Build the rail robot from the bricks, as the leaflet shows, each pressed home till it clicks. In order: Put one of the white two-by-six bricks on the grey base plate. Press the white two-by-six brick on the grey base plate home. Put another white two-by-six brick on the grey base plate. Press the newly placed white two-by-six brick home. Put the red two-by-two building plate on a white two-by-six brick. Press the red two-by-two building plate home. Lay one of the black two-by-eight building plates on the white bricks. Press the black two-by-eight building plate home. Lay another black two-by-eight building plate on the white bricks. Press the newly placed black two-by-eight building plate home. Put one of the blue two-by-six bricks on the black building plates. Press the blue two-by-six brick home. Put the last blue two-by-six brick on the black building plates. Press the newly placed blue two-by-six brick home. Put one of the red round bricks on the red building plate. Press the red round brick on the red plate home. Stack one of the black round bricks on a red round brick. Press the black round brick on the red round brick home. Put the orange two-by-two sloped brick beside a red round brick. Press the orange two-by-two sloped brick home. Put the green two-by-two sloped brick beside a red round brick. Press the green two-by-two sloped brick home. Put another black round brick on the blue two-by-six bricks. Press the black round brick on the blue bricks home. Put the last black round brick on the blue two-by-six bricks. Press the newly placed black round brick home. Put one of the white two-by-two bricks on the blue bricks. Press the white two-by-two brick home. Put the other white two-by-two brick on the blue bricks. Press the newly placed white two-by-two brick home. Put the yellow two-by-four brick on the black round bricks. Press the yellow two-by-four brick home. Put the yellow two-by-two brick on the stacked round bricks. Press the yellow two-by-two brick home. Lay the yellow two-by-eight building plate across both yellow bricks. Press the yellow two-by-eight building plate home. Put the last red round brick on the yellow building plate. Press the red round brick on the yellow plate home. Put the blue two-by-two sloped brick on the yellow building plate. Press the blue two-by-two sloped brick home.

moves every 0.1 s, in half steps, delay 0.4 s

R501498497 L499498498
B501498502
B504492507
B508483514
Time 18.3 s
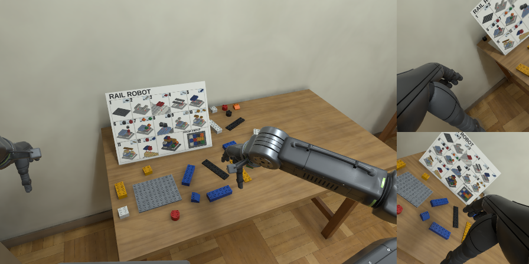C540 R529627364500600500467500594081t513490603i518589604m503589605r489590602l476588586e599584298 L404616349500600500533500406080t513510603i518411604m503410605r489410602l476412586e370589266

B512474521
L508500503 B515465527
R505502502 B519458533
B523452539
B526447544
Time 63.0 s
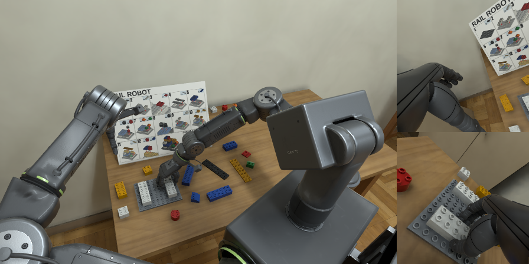C540 R480689399500600499406499466026t512519604i520557606m505557605r491536547l482535543e565611424 L441616379500600500565500424080t513510603i518411604m503410605r489410602l476412586e440588289

R502500499t500499499i500502499m500502499
R503494501t500498500i500503500m500503500
R503472501t500494500i500509500m500507500r500500501l500500502
R499452498t500495501i500507500m500505501r500498505l500499502
R479458486t500497500m500504500l501498505e485480492
R461478477i500500499r500499503l500499503e461490484
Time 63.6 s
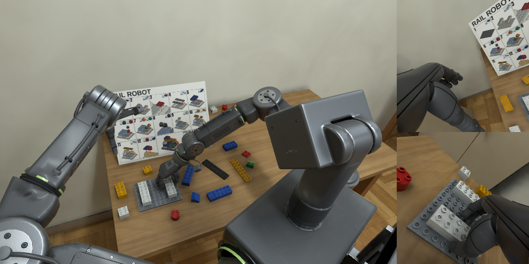C540 R480689399500600499406500466032t512516604i520560606m505561605r491536547l482535543e565610424 L441616379500600500565500424080t513510603i518411604m503410605r489410602l476412586e440588288

R461496477t500501500i500499500r500500502l500500502
R477504485r500500502l500500501
R492506493l501500501
R501508497501500502500r500500502l501500501
R504514500r500500502l500500501
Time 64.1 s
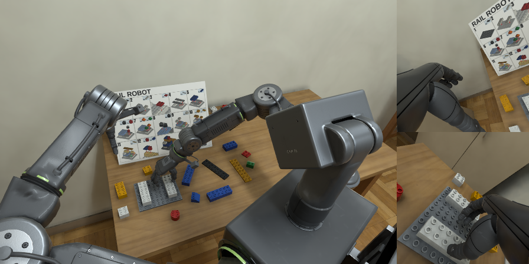C540 R475683396500600500406500466042t512511604i520566605m505566605r491534552l482533547e562607423 L441616379500600500565500424080t513510603i518411604m503410605r489410602l476412586e440588288

R504520500l500500501
R503524501l500500501
R504534503
R501534502t501501500l500500501
Rt501503500
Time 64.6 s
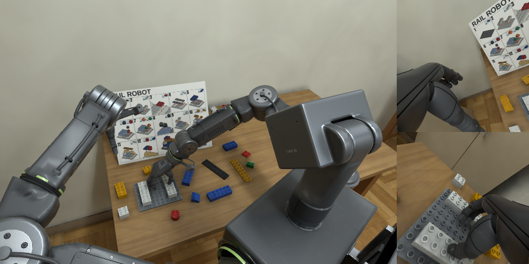C540 R474685396500600500406500466042t512512604i520566606m505566605r491534555l482533549e560608422 L441616379500600500565500424080t513510603i518411604m503410605r489410602l476412586e440588288

R505530502t501504501
R511526504t501505501
R511514504t501506501
R507500501t502506501
R506480499
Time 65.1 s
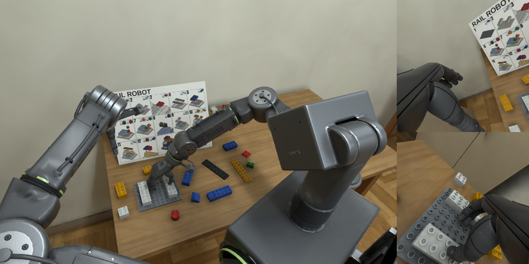C540 R474686396501600501406501466045t512509604i520566606m505566605r491534556l482533550e559609422 L441616378500600500565500424080t513510603i518411604m503410605r489410602l476412586e440588289

R512462496t502503501e518476504
R525456487e524462504
R538464478t500498500
R535480480t499497500
hold
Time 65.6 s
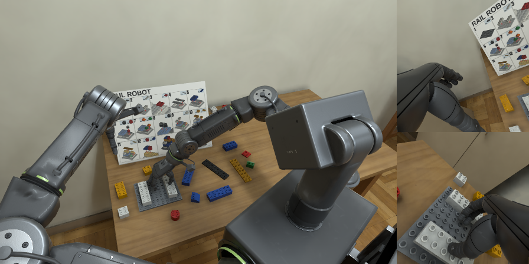C540 R475684396501600500406501466039t513515605i520566606m505566605r491534556l482533550e561607422 L441616379500600499565499424080t513510603i518411604m503410605r489410602l476412586e440588289

hold
R504500498
hold
hold
R473512509
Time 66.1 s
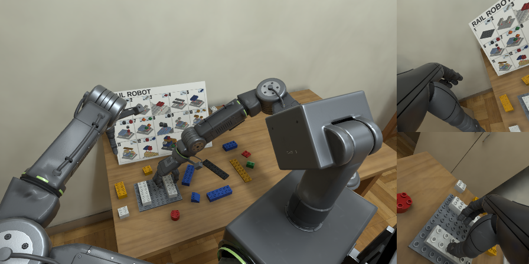C540 R480679393499600500406499466041t513513605i520566606m505566605r491534556l482533550e565602423 L441616379500600500565500424080t513510603i518411604m503410605r489410602l476412586e440588288

R449524519
R446526518
R468518512
R488510504
R502510499
R504516496
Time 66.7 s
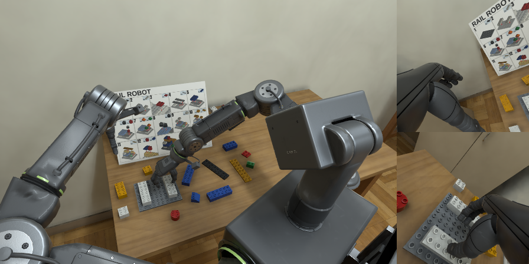C540 R475681395500600500406500466041t513513605i520566606m505566605r491534556l482533550e561607422 L441616379500600500565500424080t513510603i518411604m503410605r489410602l476412586e440588288

R504524496
R504532498
R502540499
R501542502t502500500
hold
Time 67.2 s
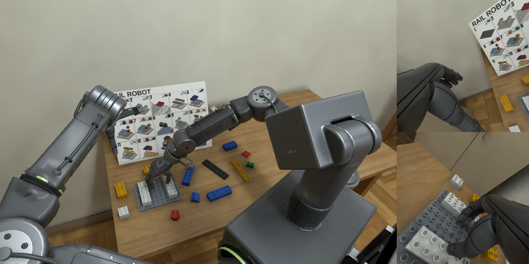C540 R472684396499600500406499466042t512512605i520566606m505566605r491534556l482533550e559609422 L441616379500600500565500424080t513510603i518411604m503410605r489410602l476412586e440588288

R504524504t503499501e498512501
R504508504
R504488500t504499502
R506472490
R514466466
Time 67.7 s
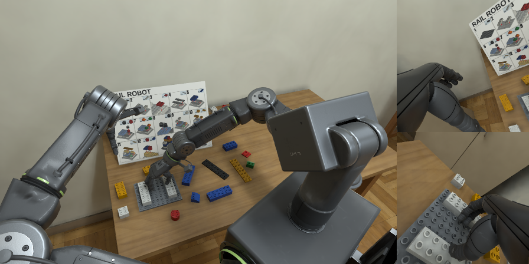C540 R472685395501600501406501466041t511512603i520566606m505566605r491534556l482533550e557609421 L442616378500600500565500424080t513510603i518411604m503410605r489410602l476412586e440588289

R521466444t500499500e497452490
R525480434t499500500e491454487
R521488440t498501500e488462486
R516496461
R510498479
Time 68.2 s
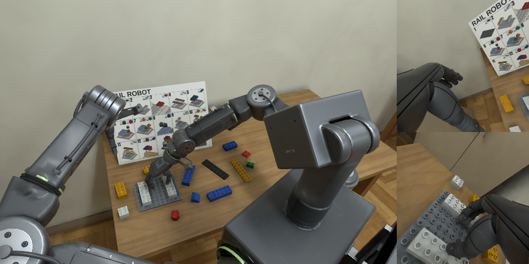C540 R473682393500600500406500466042t514512605i520566606m505566605r491534556l482533550e559604421 L441616379500600499565500424080t513510603i518411604m503410605r489410602l476412586e440588288

hold
hold
hold
hold
Rt500499500i500502500m500499500
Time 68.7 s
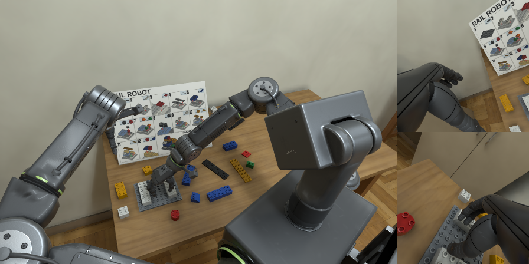C540 R476680384499600500406499466041t513513605i520566606m505566605r491534556l482533550e557599419 L441616379500600500565500424080t513510603i518411604m503410605r489410602l476412586e440588288

Rt500494500i499507501m499492497
Rt500486500i496515500m499476482
Rt500481499i494517499m500472466
Rt500482498i495516497m501482467
Ri496509498m501493479
Rm500499490
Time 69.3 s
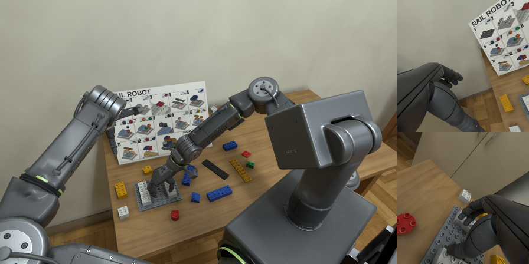C540 R476680384500600500406500466045t512507605i519574606m504556600r491534556l482533550e557599419 L441616379500600500565500424080t513510603i518411604m503410605r489410602l476412586e440588288

Ri499501500m500499495
Rm500500496
R515498508500498500500t500503501i500497501
R539498523500494500500t500508502i500493502m500500498r500500499l501500499
R570502545500490500500t500504501i500497501m501500500r501500500l501500500
